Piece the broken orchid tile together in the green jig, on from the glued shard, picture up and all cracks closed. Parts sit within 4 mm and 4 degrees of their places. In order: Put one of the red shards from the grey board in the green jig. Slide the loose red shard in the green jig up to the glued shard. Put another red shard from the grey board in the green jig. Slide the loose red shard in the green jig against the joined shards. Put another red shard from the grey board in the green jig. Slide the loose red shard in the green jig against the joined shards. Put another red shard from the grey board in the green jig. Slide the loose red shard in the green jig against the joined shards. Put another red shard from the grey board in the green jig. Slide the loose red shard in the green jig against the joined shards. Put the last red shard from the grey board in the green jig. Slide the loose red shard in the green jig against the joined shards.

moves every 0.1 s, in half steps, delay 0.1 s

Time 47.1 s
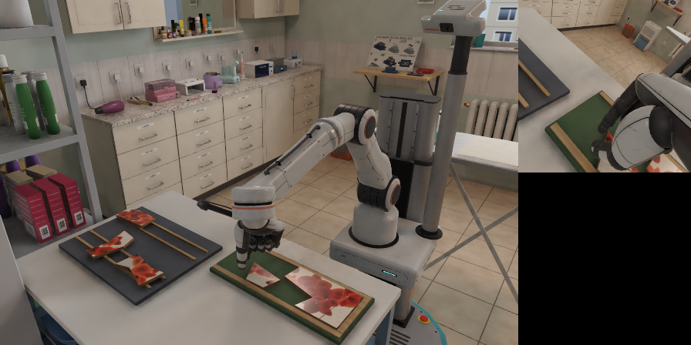C524 R486658465481598507530499595001t521550677i522583678m509562605r486557594l469556585e560580504

R503518501t501504499i501494499m500500499r500500499l501500499
R504512503t501513496i502487496m500500496r500500496l501501496
Rt500501500i500501500m500500501r500500501l501500500
Rt499497501r500500502
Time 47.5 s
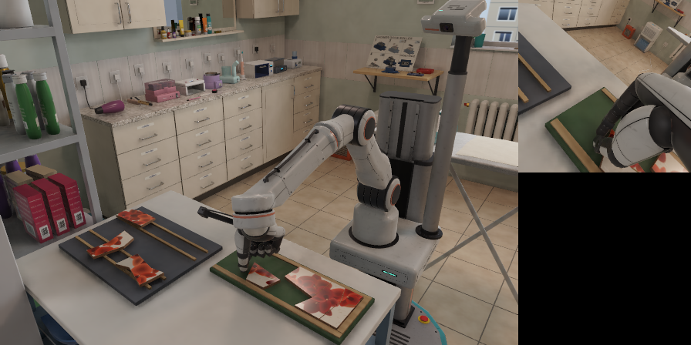C524 R486662465481598507529498596000t522557675i524575676m509562603r486557591l470556582e560581504

R501498502
Ri500501501
hold
R504500500
R511500494
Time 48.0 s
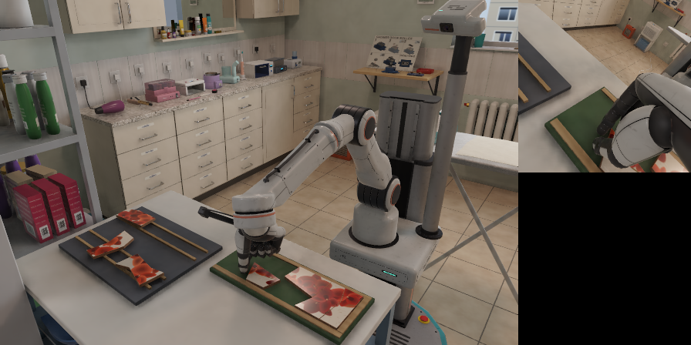C524 R486662465481598507530499596000t521553676i523580679m509562606r486557594l470556585e560580504

R524498482
R536496471
R537498468
R532500471
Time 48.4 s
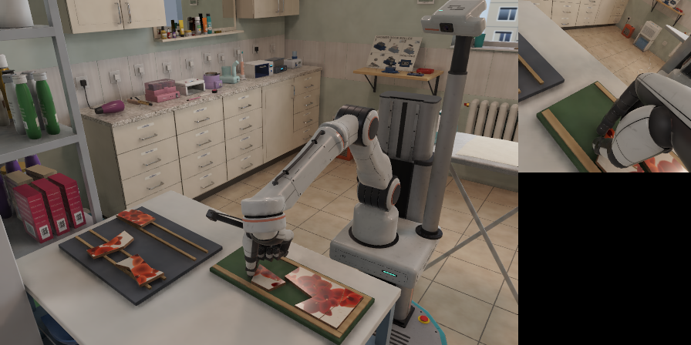C524 R492662460481598507529499596000t521553676i523580679m509562606r486557594l470556585e562580503

R533500473
R534500475t500499501
R534500475
R534498475
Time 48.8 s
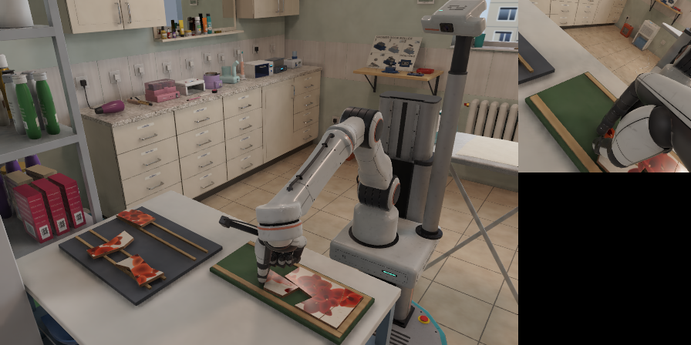C524 R499662454481598507530499595000t521553677i523580679m509562606r486557594l470556585e564581500

R536498474
R536500474
R525500484
R512500493
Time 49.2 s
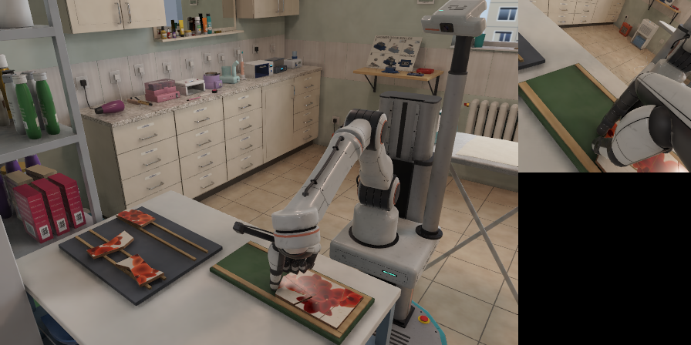C524 R507662448481598507530499596000t522552677i523580679m509562606r486557594l470555585e567582497

R504498500t499500499
R504498500t498500499
Rt497500499
Rt496500500
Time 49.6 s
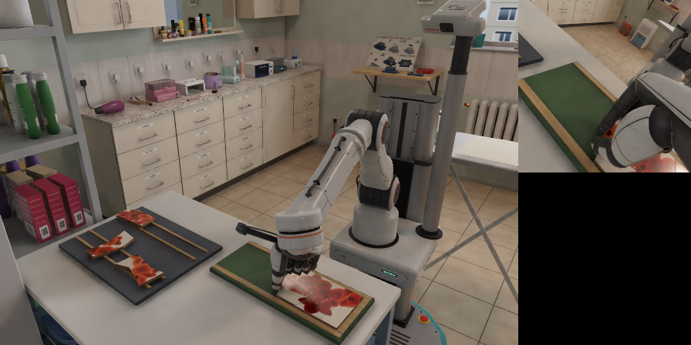C524 R507662447481598507530499595000t524553676i523580679m509562606r486557594l470556585e567582497

Rt495500500
hold
R502498504t494500500
R499492507
R496484509t494500500
R494470506
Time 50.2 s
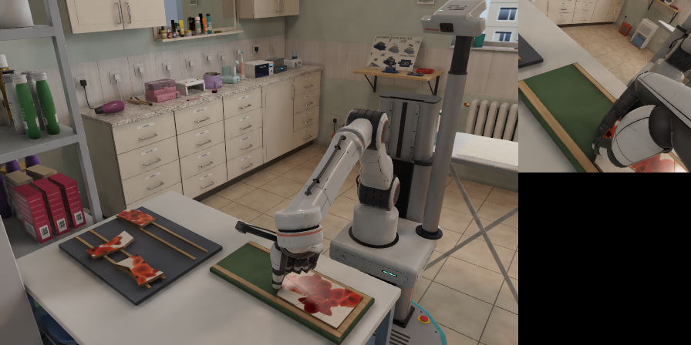C524 R507661448481598507530499595000t521553677i523580679m509562606r486557594l470556585e567581497

R495454503
R496448502t502500500
R499454503t503500500
R499474503500500500500t503500500
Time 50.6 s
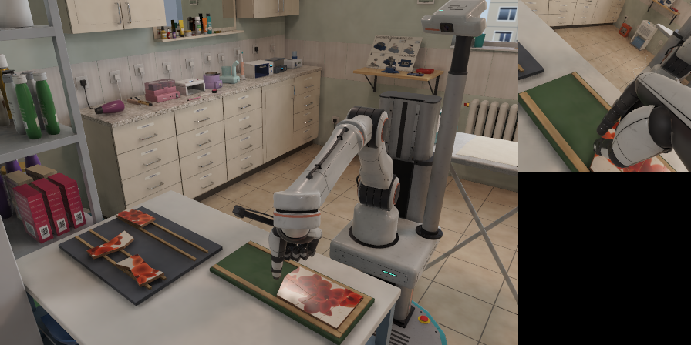C524 R506652448481598507529499596000t519553677i523580679m509562606r486557594l470555585e567580499

R499490503
hold
hold
R487486509501490502500t500498500i499502500
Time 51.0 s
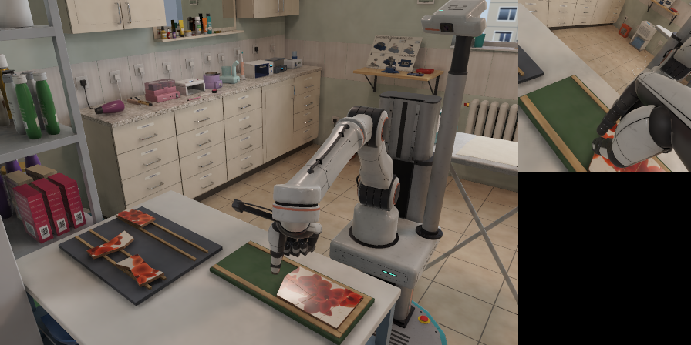C524 R506650448481598507529499596000t521553677i523580679m509562606r486557594l470555585e567580499

R467474516500480504500
R445476525501476506500t500493500i499507500
R427486533501472506500t501498500i500502500
R411492537501472506500t500494500i499506500
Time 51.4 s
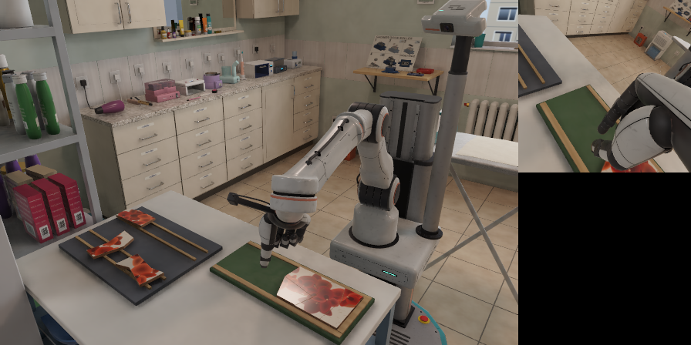C524 R497646451478597504515499599004t521548677i522584678m509562606r486557594l470555585e568578502

R406494540500472509500t500499500i499502500
R404494541499472510500t500493500i499507500
R402494542498472508500t500499500i500502500
R396494543498474508500t500494500i499506500
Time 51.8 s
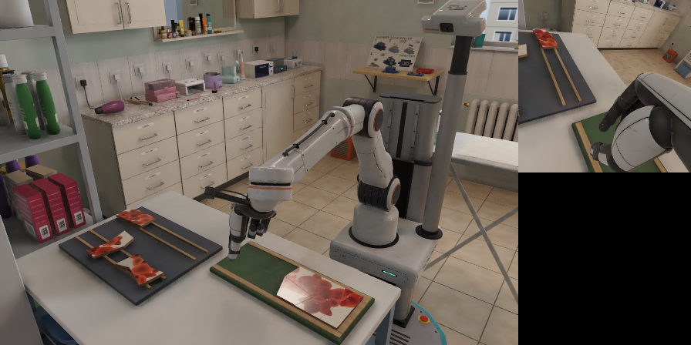C524 R476645459473596499493499600011t521543677i522589678m509562606r486557594l470555585e566576507

R393498543499474510500t500499500i499502500
R393502543499474510500t500494500i499507500
R395502542498476508500t500499500i500502500
R394502540498476508500t500494500i500506500
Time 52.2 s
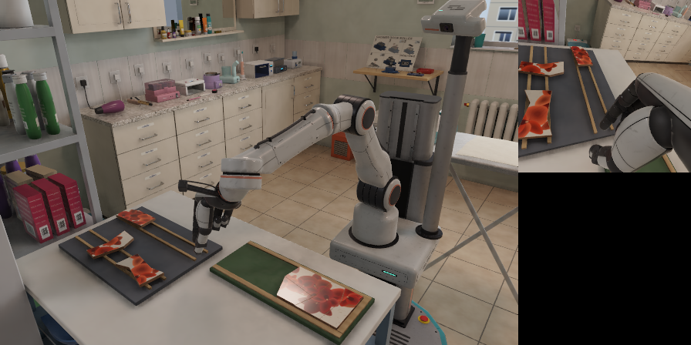C524 R452645467470595493474499597018t521539677i521594678m509562606r486557594l470555585e561576512

R397502536498474508500t500499500i500501500
R399504537496476509500t501494500i500506500
R399506540496476509500t501490500i500511500
R400508541496476509500t501487500i500513500
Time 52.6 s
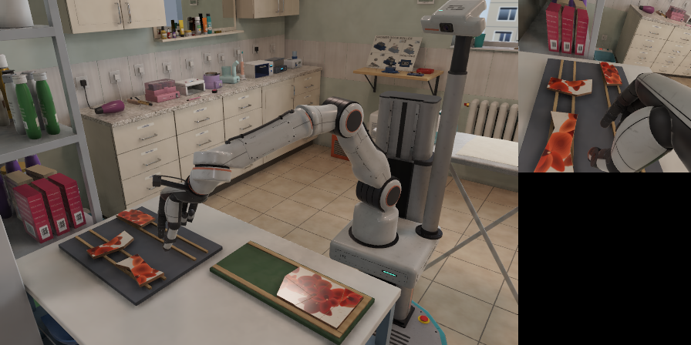C524 R429647475469594485456499590025t521534677i522599678m509562606r486557594l470555585e554578515

R400508541496476509500t500491500
R396510543494474510500
R398516542494474510500
R404520541495476507500
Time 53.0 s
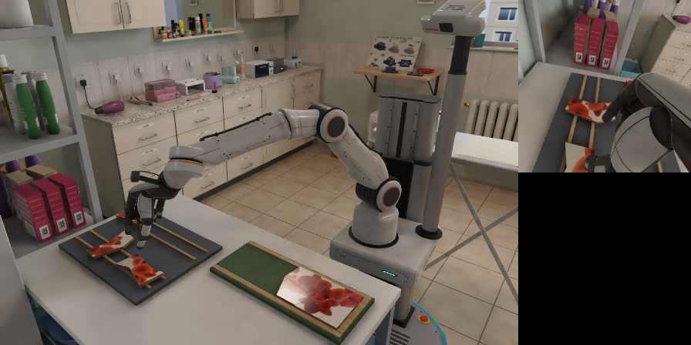C524 R407650483469592477440500580041t522523677i522610678m509562606r486557594l470555585e544583519

R413522536495478507500
R430522531496482509500
R452520524495488507500
R475510513497494506500
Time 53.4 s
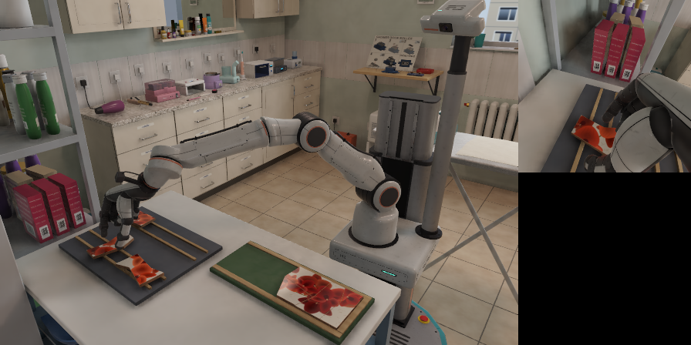C524 R389655489471591470428500569041t522523677i522610678m509562606r486557594l470556585e533591523

hold
R503496501
hold
hold
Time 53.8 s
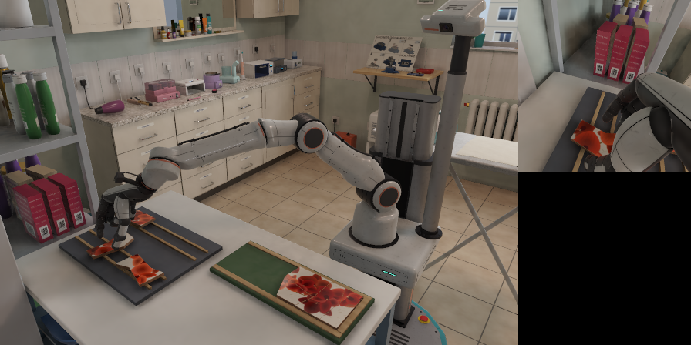C524 R387656490469590468427499568041t522523677i522610678m509562606r486557594l470556585e532592524

hold
R504496498
hold
hold
hold
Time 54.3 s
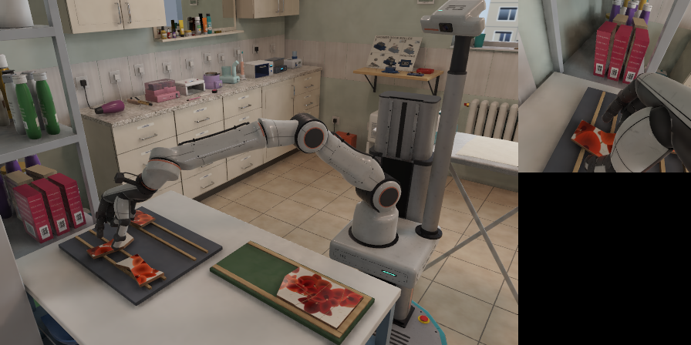C524 R387656490469590468427499568041t522523677i522610678m509562606r486557594l470556585e532592524

R503510501499500498500
R504522503
R504528503
R503524501t500503500i500499500
